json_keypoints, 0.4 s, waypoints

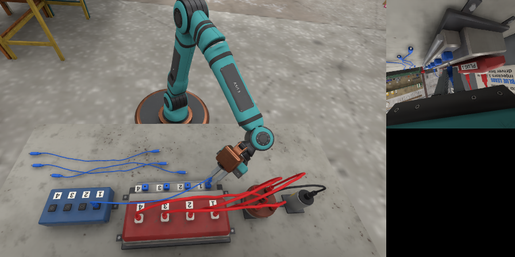R 736 -150 100, 17 -89 -42, 98 19 0, 12. Base. Camera 892 -355 720, -50 32 -81, 44 89 8
{"arm": {"points": [715.9, -42.5, 149.6, 720.4, -152.7, 99.7, 751.4, -146.8, 99.6]}, "base": [0.0, 0.0, 0.000]}

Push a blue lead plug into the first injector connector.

{"arm": {"points": [715.5, -43.4, 137.6, 725.6, -152.5, 87.5, 745.5, -148.7, 87.4]}, "base": [0.2, 0.0, 0.000]}
